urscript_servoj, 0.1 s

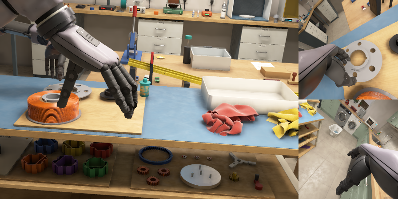R joints -44 117 120 18 -27 101, 487 -386 321, 0 0 -100, 100 0 0, 96, tips 15 -12 123, 26 105 124, 5 106 125, -16 106 122, -40 102 103. L joints -33 27 120 1 -97 118, 209 439 102, 5 -20 -98, 26 -94 21, 54, tips 15 -12 124, 24 -81 125, 5 -81 125, -14 -81 122, -35 -81 109. Torso joints 801. Base. Camera 583 -985 557, -1 94 -35, 100 3 6
servoj([-0.7615, 2.0455, 2.1012, 0.3207, -0.4755, 1.7645]) # right
rq_move(0) # right
set_thumb([0.015, -0.012, 0.123]) # right
set_index([0.026, 0.105, 0.124]) # right
set_middle([0.005, 0.106, 0.125]) # right
set_ring([-0.016, 0.106, 0.122]) # right
set_little([-0.040, 0.102, 0.103]) # right
servoj([-0.5785, 0.4673, 2.0978, 0.0103, -1.6898, 2.0628]) # left
rq_move(112) # left
set_thumb([0.015, -0.012, 0.124]) # left
set_index([0.024, -0.081, 0.125]) # left
set_middle([0.005, -0.081, 0.125]) # left
set_ring([-0.014, -0.081, 0.122]) # left
set_little([-0.035, -0.081, 0.109]) # left
set_torso([0.801])
set_base([0.000, 0.000, 0.0000])

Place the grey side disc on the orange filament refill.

servoj([-0.7616, 2.0464, 2.1012, 0.3207, -0.4763, 1.7648]) # right
servoj([-0.5584, 0.5411, 1.9286, -0.0277, -1.5941, 2.0807]) # left
set_thumb([0.015, -0.013, 0.124]) # left
set_index([0.023, -0.082, 0.125]) # left
set_ring([-0.014, -0.082, 0.122]) # left
set_little([-0.035, -0.082, 0.109]) # left
set_base([0.000, 0.000, 0.0001])
